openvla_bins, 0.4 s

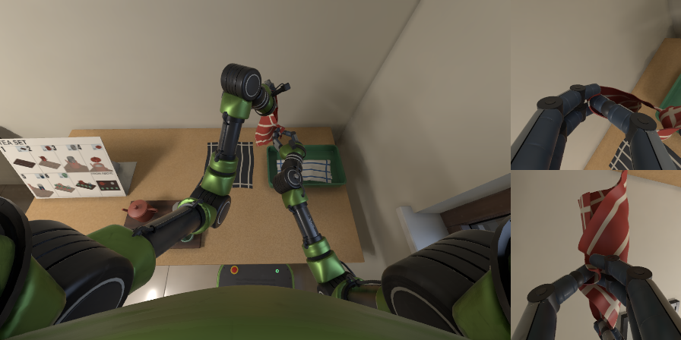R 93 -146 783, -33 -70 63, -93 36 -9, 0, tips 0 -9 144, 12 1 146, -12 0 145. L 55 -265 686, 26 -51 82, 43 82 37, 0, tips 0 1 143, 12 -3 146, -12 -1 147. Base. Camera 1655, 0 -48 -88

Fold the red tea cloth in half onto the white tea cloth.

136 132 125 121 139 128 0 128 128 128 128 128 128 128 128 128 128 130 130 104 151 88 0 128 128 128 128 128 128 128 128 128 128 128 128
